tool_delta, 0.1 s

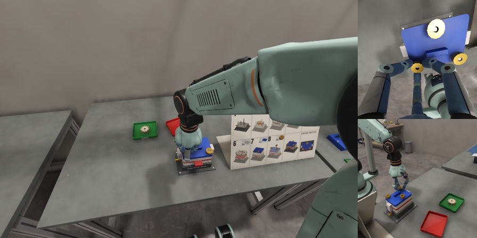R 32 490 311, 0 100 0, 83 0 -56, 24, tips 0 -20 147, 17 10 147, -18 10 147. Base. Camera 619, 0 70 71, 100 0 0

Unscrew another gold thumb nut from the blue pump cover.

R500500500500500488485t500502498i496497499m502499499
